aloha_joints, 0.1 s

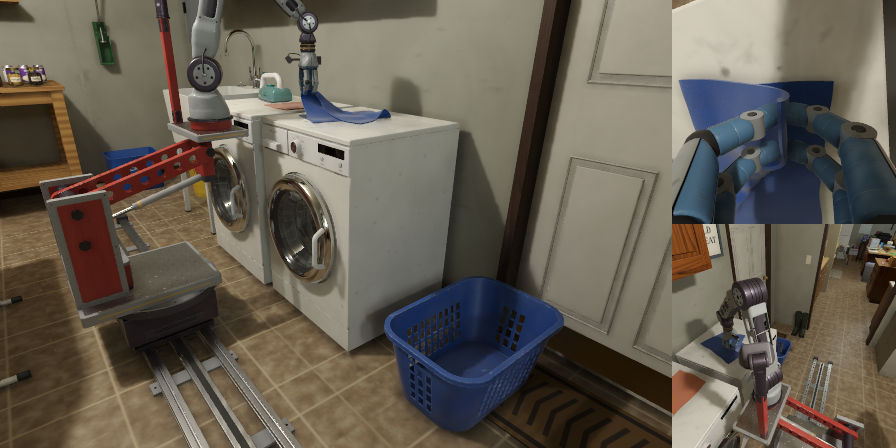R joints 27 8 127 0 46 -100, 654 -175 953, -1 0 -100, 28 96 0, 0, tips 18 -9 143, 18 6 143, -18 7 143, -18 -9 143. Torso joints 345. Base. Camera -329 -1639 1122, 56 73 -39, 79 -61 0
[0.463, 0.140, 2.210, -0.003, 0.802, -1.747, 0.00, 0.018, -0.009, 0.143, 0.018, 0.006, 0.143, -0.018, 0.007, 0.143, -0.018, -0.009, 0.143, 0.345, 0.000, 0.000, 0.000]

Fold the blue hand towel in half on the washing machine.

[0.452, 0.145, 2.218, 0.006, 0.789, -1.743, 0.00, 0.019, 0.019, 0.126, 0.018, -0.031, 0.114, -0.018, -0.031, 0.114, -0.018, 0.031, 0.114, 0.345, 0.000, 0.000, 0.000]
